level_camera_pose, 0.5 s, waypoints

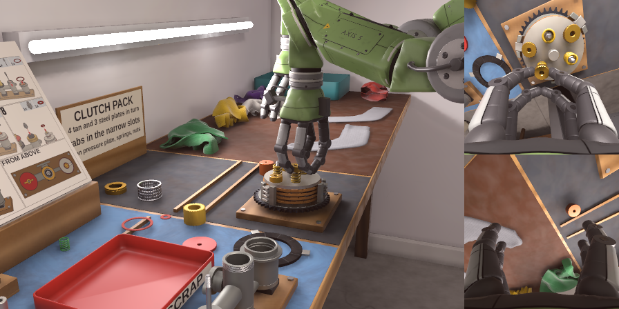R 145 250 1172, 0 100 0, -81 0 -59, 126, tips 18 -74 147, 18 74 146, -18 74 146, -18 -74 147. L 129 287 849, 0 100 0, 70 0 71, 17, tips 18 16 146, 18 -17 146, -18 -6 143, -18 5 143. Base. Camera 391, 0 29 96, 100 1 0
R536562543500600500419500441126t500500500i500500500m500500500r500500500 L532572462500600500570500571017t500500500i500500500m500500500r500500500 B500500500

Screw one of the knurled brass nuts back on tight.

Rm500499501 L528572461500600500595500468003t501484494i500522491m500510495r500490495
